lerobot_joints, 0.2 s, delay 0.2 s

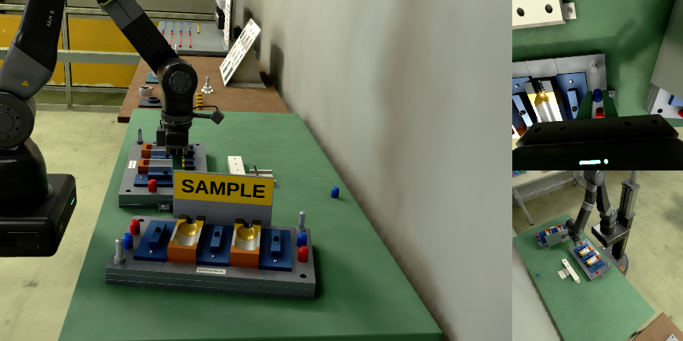R joints -11 29 113 0 37 11, 414 4 930, 1 0 -100, -1 -100 0, 18. Torso joints 487. Base. Camera 423 -1146 1412, 13 92 -37, 99 -12 6
{"j1.pos": -11.2, "j2.pos": 28.8, "j3.pos": 113.3, "j4.pos": 0.1, "j5.pos": 37.4, "j6.pos": 11.5, "grip.pos": 16, "t1.pos": 487.3, "forward.pos": 0.0, "left.pos": 0.0, "turn_left.pos": 0.0}

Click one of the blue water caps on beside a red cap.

{"j1.pos": -11.1, "j2.pos": 30.6, "j3.pos": 113.8, "j4.pos": 0.1, "j5.pos": 35.1, "j6.pos": 11.4, "grip.pos": 0, "t1.pos": 487.3, "forward.pos": -0.1, "left.pos": 0.0, "turn_left.pos": 0.0}
